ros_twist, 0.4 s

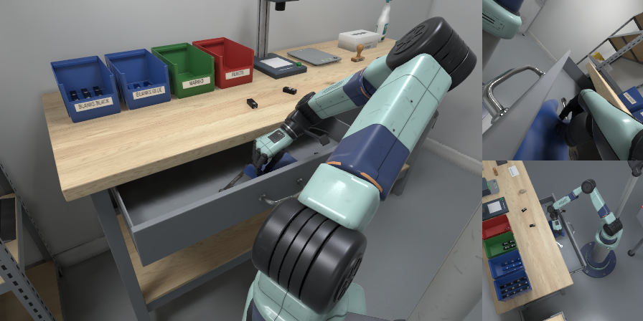R 150 -432 42, 28 9 -96, 65 71 25, 1, tips 15 35 123, 16 58 124, 7 45 65, -10 42 57, -22 41 52. Camera 52 280 596, 18 -80 -58, -97 -22 0

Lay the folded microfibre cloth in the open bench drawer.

twist: {linear: {x: 0.000, y: 0.000, z: 0.000}, angular: {x: 0.00, y: 0.00, z: 0.00}}
gripper: {position: 0.022}
thumb: {thumb_x: -0.003, thumb_y: -0.027, thumb_z: 0.002}
index: {index_x: -0.003, index_y: 0.027, index_z: 0.002}
middle: {middle_x: 0.000, middle_y: -0.003, middle_z: 0.017}
ring: {ring_x: 0.000, ring_y: -0.003, ring_z: 0.014}
little: {little_x: 0.000, little_y: -0.005, little_z: 0.013}
